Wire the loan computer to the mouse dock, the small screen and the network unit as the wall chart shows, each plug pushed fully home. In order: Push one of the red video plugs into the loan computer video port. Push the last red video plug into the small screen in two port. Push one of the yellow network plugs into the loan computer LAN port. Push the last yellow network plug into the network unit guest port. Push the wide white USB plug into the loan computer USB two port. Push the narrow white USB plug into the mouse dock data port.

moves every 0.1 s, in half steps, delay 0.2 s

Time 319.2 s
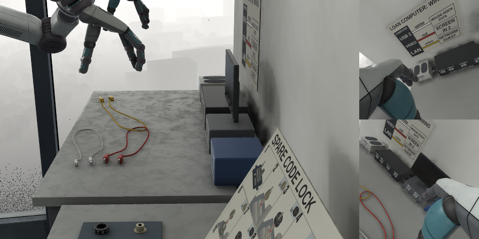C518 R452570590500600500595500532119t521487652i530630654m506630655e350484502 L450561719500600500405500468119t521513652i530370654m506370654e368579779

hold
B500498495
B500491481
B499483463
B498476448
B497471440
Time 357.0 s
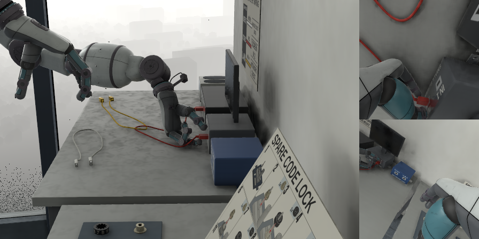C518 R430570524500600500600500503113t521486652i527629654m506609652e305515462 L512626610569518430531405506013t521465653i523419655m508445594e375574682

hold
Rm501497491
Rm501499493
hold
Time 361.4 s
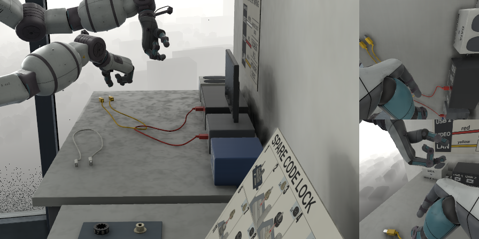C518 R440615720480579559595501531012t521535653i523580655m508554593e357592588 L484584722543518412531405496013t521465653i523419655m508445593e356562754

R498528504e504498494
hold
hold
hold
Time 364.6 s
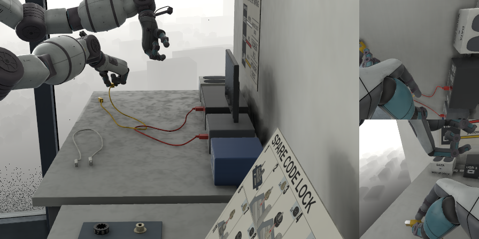C518 R435616736481578559597507522000t522542653i524570655m508554585e375576590 L484584722543518411531405496013t521465653i523419655m508445593e356562754

R523472464493528521500i503483493m500500496
R525478462496528522500
R525482460496528522500t503517495m500501498
R527486458496528522500e508492497 L500500500
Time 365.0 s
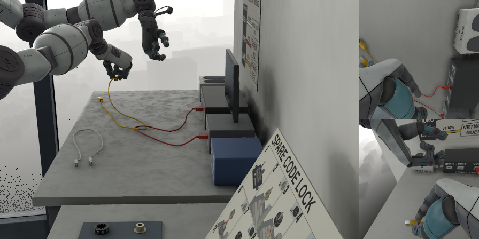C518 R439609728481578560597523501000t522542653i524570655m509554581e377575589 L484584722543518411531405496013t521465653i523419655m508445593e356562754

R529490458498528522500e508494495
R529492456500528522500e504498496
R525494456502528522500e500500494
R525494456502530522500
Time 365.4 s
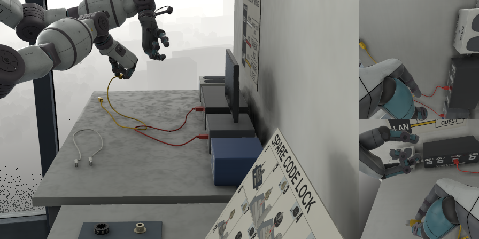C518 R445606719481575563590539480000t522542653i524570655m509555579e377574589 L484584722543518411531405496013t521465653i523419655m508445593e356562754

R527500456502530522500
R525502454504528522500t503516495i503485495m500501499
R525500452506528522500t502514496i502487496
R527500454507528520500t502508498i501492498
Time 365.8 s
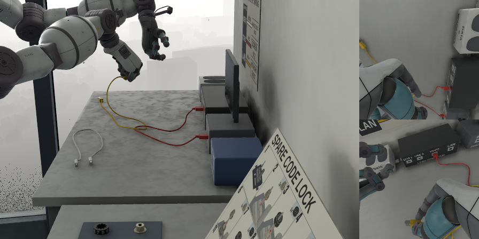C518 R451605709484571569576554462000t522542653i524570655m509555579e377574587 L483584722543518411531405496013t521465653i523419655m508445593e356562754

R527502456507528520500t502507498
R525504456509528519500t502508498i501491497e497506486
R525504456509528519500
R527506458509528519500t501508498i501492497
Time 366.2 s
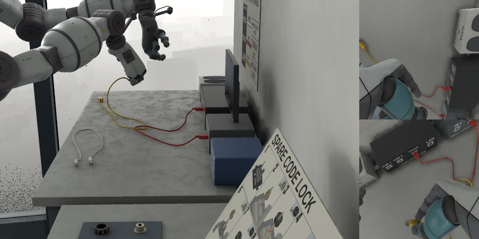C518 R457605699489564576557567452001t523542653i524571655m509556578e375577585 L484584722543518411531405496013t521465653i523419655m508445593e356562754

R529504460511528517500t501509498i501491497
R527504458513528517500
R525504454513528515500t501511497i501490497
R523506454515528515500t501513496i502488496
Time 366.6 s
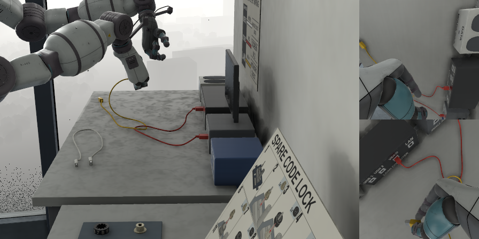C518 R463606692496557582538576448001t523542653i524570655m509556578e373578582 L484584722543518411531405496013t521465653i523419655m508445593e356562754

R523506454515528515500t502514496i503486495
R525508454517528513500t502512496i502487495
R527510456517528513500t502513496i502486495e481516483
R525514458517530513500t502515495i502484494e481516483
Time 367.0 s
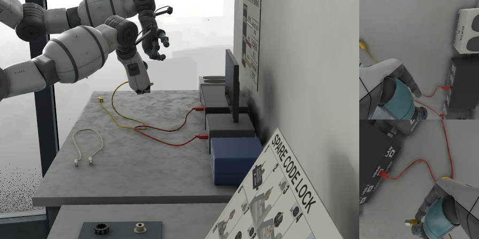C518 R469606680510547588515586452000t523542653i525570655m509556578e370582580 L484584722543518411531405496013t521465653i523419655m508445593e356562754

R523514458519530511500t502517495i503483494
R521518458519528509500
R521518458521528509500
R523522460521530507500
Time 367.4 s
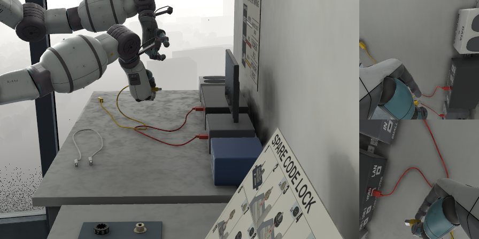C518 R475609671526536590498593463000t523543653i524570655m509556578e365586577 L484584722543518411531405496013t521465653i523419655m508445593e356562754

R523526462521530507500t502515495i503484494
R526530466521528507500t502517494i503483493
R530534470520528505500
R542542475520528503500
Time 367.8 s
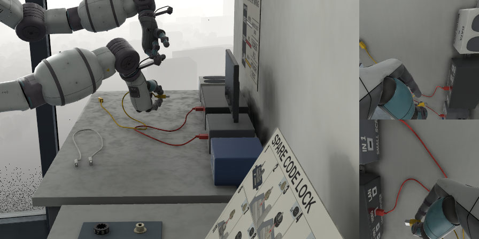C518 R480613663541525587487597478000t523543653i525570655m509556578e359591576 L484584722543518411531405496013t521465653i523419655m508445593e356562754

R555548480518526501500
R565542489512516499500
R568534497504508500500
R560522502e551460518
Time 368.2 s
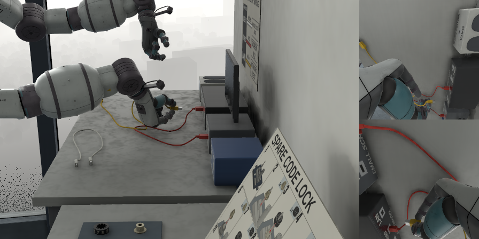C518 R492622657558513580482598497000t523543653i525570655m509556578e356593580 L483584722543518412531405496013t521465653i523419655m508445593e356562754

R548512502
R528504502
hold
R500500500t502514496i502485495
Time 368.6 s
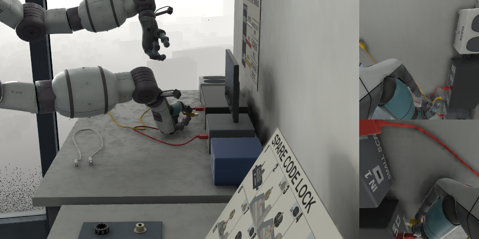C518 R504627657560512579482598499000t523543653i525570655m509556578e365586584 L484584722543518412531405496013t521465653i523419655m508445593e356562754

Rt501509498i501490497
Rt501507498i501492498
hold
R502500500t502511497i502488496
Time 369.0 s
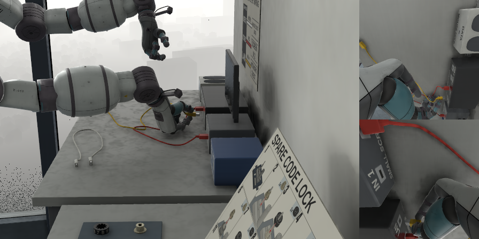C518 R504627657560512579482598498000t523542653i524570655m509556578e367585585 L483584722543518411531405496013t521465653i523419655m508445593e356562754

R508500499t502512497i502487496
R514502499t502513496
R514502499498498498500
R512502499
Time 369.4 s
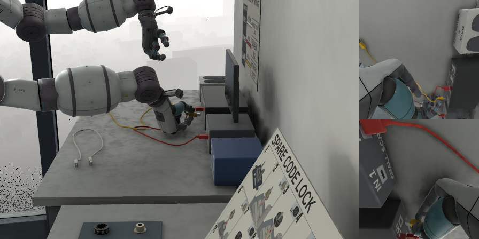C518 R506627657560512579482598498001t523542653i524570655m509556578e367584585 L484584722543518411531405496013t521465653i523419655m508445593e356562754

R508502499i502487495
R506500498t499513496i502486495
hold
hold
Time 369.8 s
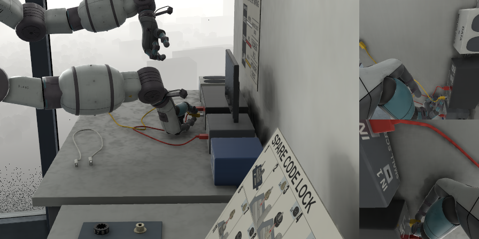C518 R508627657559513580483598497000t523542653i524570655m509556578e370582586 L484584722543518411531405496013t521465653i523419655m508445593e356562754

hold
hold
R500504500
R498508498
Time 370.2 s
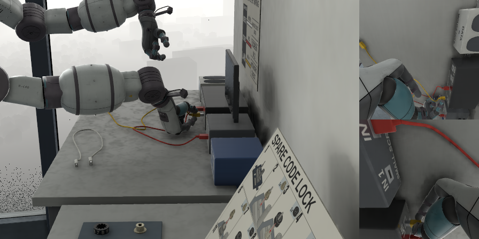C518 R508627657559513579483598497000t521543653i524570655m509556578e370581586 L484584722543518411531405496013t521465653i523419655m508445593e356562754

R502506500
R506504500
R508500501t502514496i503485495
R506500502t501513496i502486495
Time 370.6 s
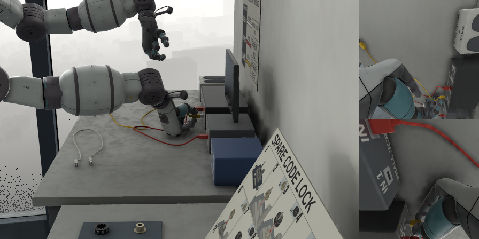C518 R508628657559513579483598497000t521543653i524570655m509556578e370581586 L483584722543518411531405496013t521465653i523419655m508445593e356562754

hold
Rt502516495i502483494
Rt503518494i504480493
Rt503521493i504478491
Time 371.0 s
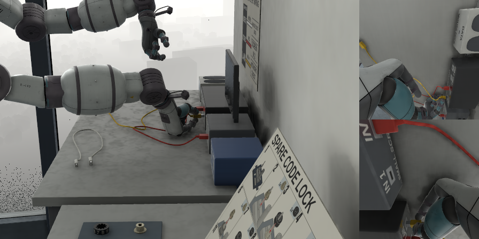C518 R509628657559513579483598497000t521543653i524570655m509556578e371580587 L483584722543518411531405496013t521465653i523419655m508445593e356562754

R502500502500500502500t504525491i505474489
R504496502505500512500t504527490i505471487
R504494502509500519500
R508494503507500516500e526474500
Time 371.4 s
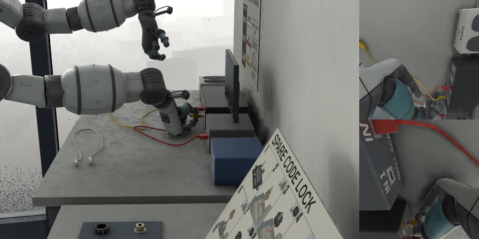C518 R509628657559513580481598498000t520543653i524570655m509556578e372580587 L483584722543518411531405496013t521465653i523419655m508445593e356562754

R512498503e522478496
R514498503e520478497
R516494503e518478497
R516496505e518478503
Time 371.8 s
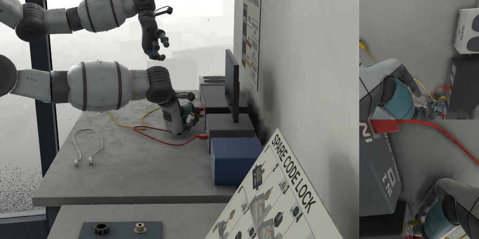C518 R510628657558515580472596502000t519544653i524570655m509556578e376576587 L483584722543518411531405496013t521465653i523419655m508445593e356563754

R518496505
R519494507
R517496507
hold
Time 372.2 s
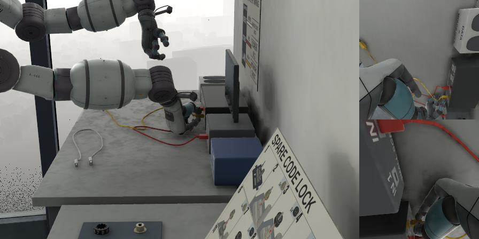C518 R512628657558516580472596502000t519545652i524571655m509556578e378573586 L483584722543518411531405496013t521465653i523419655m508445593e356562754

R512494505
hold
hold
R506496504t504519493i504477491
R502498502t501507498i501492497
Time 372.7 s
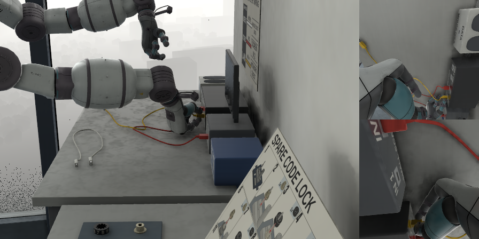C518 R512627657558516580472596501000t518545652i524571655m509556578e379572587 L483584722543518411531405496013t521465653i523419655m508445593e356562754

R502498502t500499500i500501500
R502498502
R498496502t500499500
R496496504t500499500i500499500
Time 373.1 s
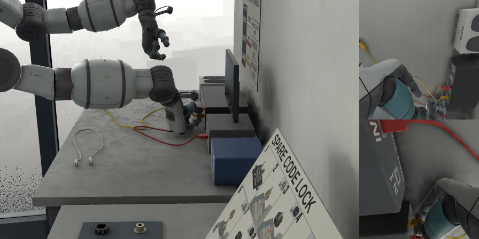C518 R512627657558516580472596501000t518545652i524572656m509556578e379572586 L484584722543518411531405496013t521465653i523419655m508445593e356562754

Rt500497500i500501499
R498496502t501492501i499506499m500498503
Rt502491501i499508498m500499505
Rt503494501i499508499m500499510
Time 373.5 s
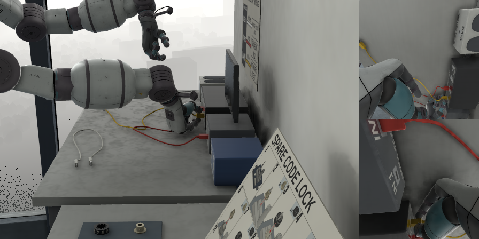C518 R512627657558515580472596502002t518543652i524575656m509556578e378573586 L484585722543518411531405496013t521465653i523419655m508445593e356562754

Rt502498500i499503499
R495502492m500500504
R480494469i500501500m500500503
R462480449i500502501m500500503
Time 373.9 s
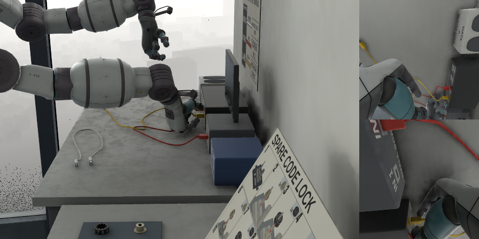C518 R512626657558515580473596502012t521535653i523581654m509554587e378573586 L483584722543518411531405496013t521465653i523419655m508445593e356562754

R448456448496492498500i500500501
R443434462490484497500i500499501m499500503
R447438482484476495500i500498500
R452454502479470493500
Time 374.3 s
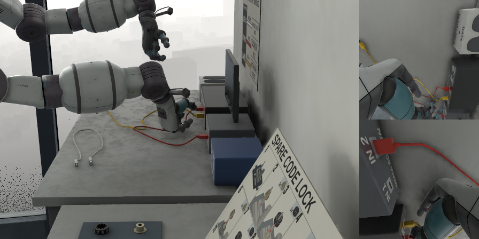C518 R505622649557517581472596499012t521536653i523583655m509554591e371581577 L484585722543518411531405496013t521465653i523419655m508445593e356563754

R463464513477468494500m500500501e514486469
R469468518477468492500e520480476
R470472524479470491500e517480489
R468476532479470489500
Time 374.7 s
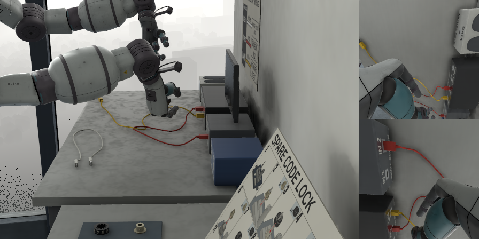C518 R494611648542527587479596480012t521536653i523581655m508554592e370582568 L483585722543518411531405496013t521465653i523419655m508445593e356563754

R468482534479468489500
R469488536481470487500
R469488538481470485500
R469492538481470485500
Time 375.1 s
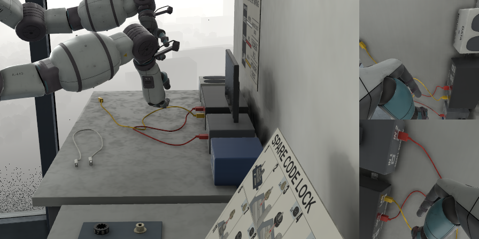C518 R486607654524539589493592461011t521536653i523581655m508554593e373578567 L483584722543518411531405496013t521465653i523419655m508445593e356562754

R471492538483470485500
R469494540485470485500
R467492541485470483500
R467492541487472481500
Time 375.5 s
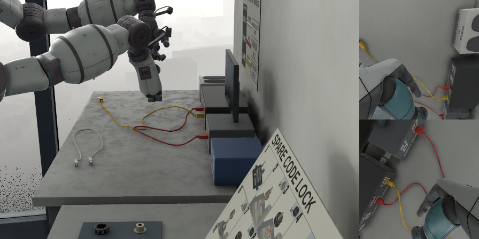C518 R480605661512548587510586451011t521536653i523581655m508554593e375576567 L484584722543518411531405496013t521465653i523419655m508445593e356562754

R467494543487472481500e506494498
R467498543489470481500e506492498
R469498540489470481500e504496500
R469500540490472479500
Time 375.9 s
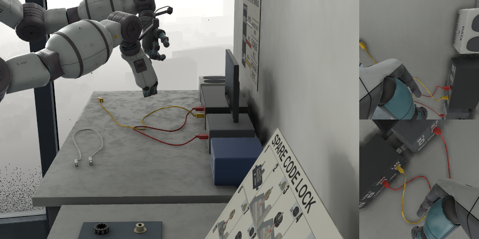C518 R471604671499558581536576446011t521536653i523581655m508554593e376575568 L484584722543518411531405496013t521465653i523419655m508445593e356562754

R469502540492472478500
R469500538492470478500
R469498538494470478500
R465502539496472478500
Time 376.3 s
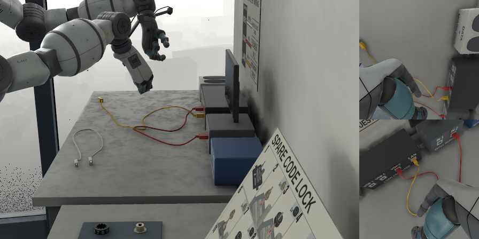C518 R464605679492565576556566450011t521536653i523581655m508554593e377575568 L484585722543518411531405496013t521465653i523419655m508445593e356563754

R463502541496472476500e495502492
R463498543498472476500e497500492
R467498541500472478500
R465504539500470478500
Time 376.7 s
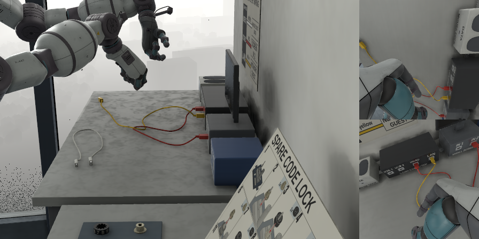C518 R456605689487571570578550463011t521536653i523581655m508554593e376575567 L484584722543518411531405496013t521465653i523419655m508445593e356563754

R467506539502470476500
R467506537504472476500
R467510537504472478500
R467510537506472477500
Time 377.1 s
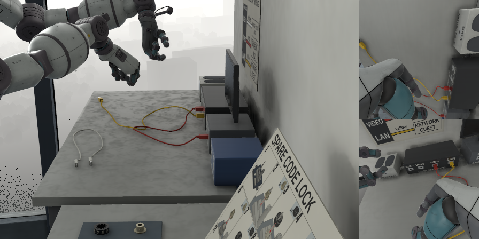C518 R449605696485573566591537480011t521536653i523581655m508554593e375576566 L483585722543518411531405496013t521465653i523419655m508445593e356562754

R467510537508470477500
R465512537509470479500e495504490
R461518541511472479500e494506494
R459526543511474481500e490510501
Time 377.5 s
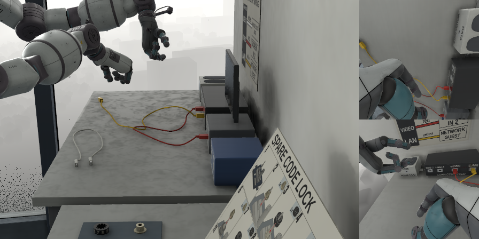C518 R442607704484574565598520502011t521536653i523581655m508554593e373578565 L484584722543518411531405496013t521465653i523419655m508445593e356562754

R461540545509478485500e485516513
R469550542507486489500e484518521
R480556534506494496500e484520523
R489550521e484518521
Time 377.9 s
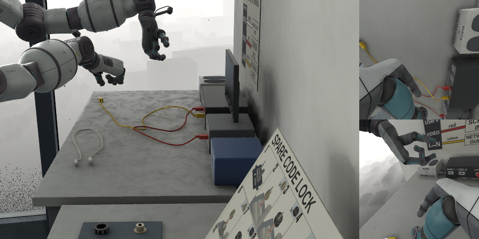C518 R432613715481573566597503525011t521536653i523581655m508554593e371579566 L484584722543518411531405496013t521465653i523419655m508445593e356562754

R497528510500500500500e489512513
R500506502
hold
hold
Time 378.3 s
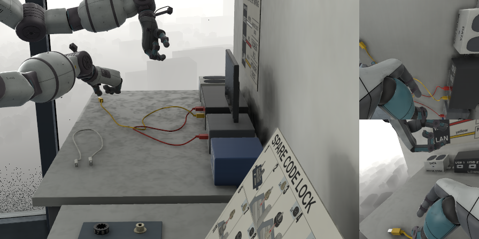C518 R429622720480572567596500528011t521536653i523581655m508554593e369583570 L484584722543518411531405496013t521465653i523419655m508445593e356562754

R493508519502500500500
R485520539502498500500
R478526554502498500500
R476526556502498500500
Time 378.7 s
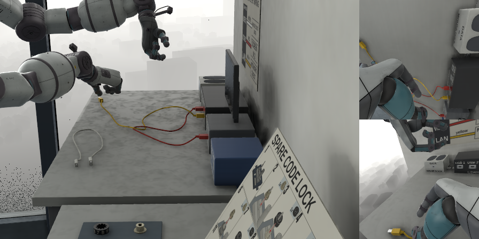C518 R429623721480571567596500528011t521536653i523581655m508554593e368583571 L484584722543518411531405496013t521465653i523419655m508445593e356562754

R479530548502498500500
R485532537e491506537
R490530525e492504527
R493522519e491506521
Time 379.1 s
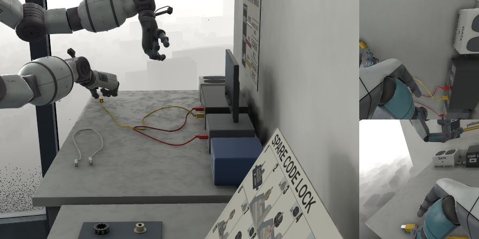C518 R424629733479570568595500530011t521536653i523581655m508554593e365586582 L484584722543518411531405496013t521465653i523419655m508445593e356562754

R497514508e493506511
Re494504504
hold
Rt498498501
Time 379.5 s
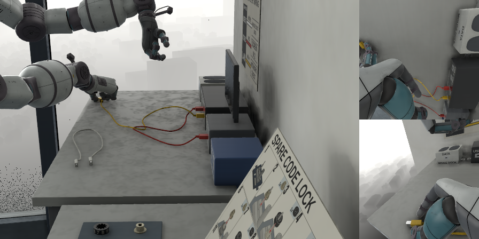C518 R422633737479570568595500530011t522536653i523581655m508554593e364587586 L484584722543518411531405496013t521465653i523419655m508445593e356562754

Rt498499501i500498500
Rt498502501i500495500
Rt498503500
Rt498504500i500495500
